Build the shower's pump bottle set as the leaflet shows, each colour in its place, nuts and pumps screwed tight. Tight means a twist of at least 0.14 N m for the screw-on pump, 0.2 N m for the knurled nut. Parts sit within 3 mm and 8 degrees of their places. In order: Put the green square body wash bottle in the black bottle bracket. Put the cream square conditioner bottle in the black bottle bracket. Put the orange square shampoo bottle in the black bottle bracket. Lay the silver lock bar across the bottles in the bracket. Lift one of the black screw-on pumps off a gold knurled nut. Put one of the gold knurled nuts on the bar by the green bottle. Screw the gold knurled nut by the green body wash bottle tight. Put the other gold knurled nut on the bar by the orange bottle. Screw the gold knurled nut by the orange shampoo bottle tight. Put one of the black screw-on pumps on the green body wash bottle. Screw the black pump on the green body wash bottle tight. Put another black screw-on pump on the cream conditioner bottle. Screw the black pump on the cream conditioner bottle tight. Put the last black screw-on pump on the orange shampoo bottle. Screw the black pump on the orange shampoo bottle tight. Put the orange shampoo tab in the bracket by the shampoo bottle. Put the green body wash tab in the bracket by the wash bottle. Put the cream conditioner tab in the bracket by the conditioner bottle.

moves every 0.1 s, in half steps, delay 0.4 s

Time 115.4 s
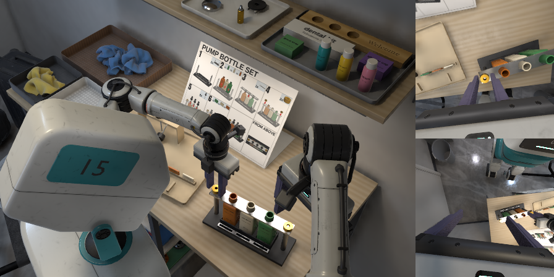C547 R544691367500600500445500583128e535658300 L503771450499600501581501442035e435707484

L500500500500392500500
L498500500500400500485
L500500500500440500500
L500500500500480500500
hold
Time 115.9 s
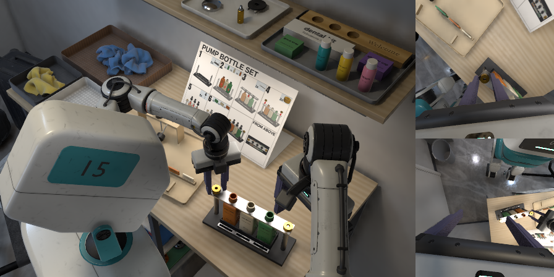C547 R544691367500600500445500583128e535659301 L502771451499600499587501550035e435706484

hold
hold
L500500500500508500500
L500500500500546500492e502492498
L500500500500586500500
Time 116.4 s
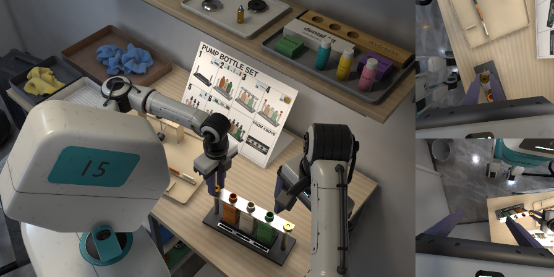C547 R544691367500600500445500583128e535659301 L502771451500600499570501571026e435706484

L500500500500604500500
L500500500500608500500
L500500500500608500500
L500500500500606500500
L500500500500606500500
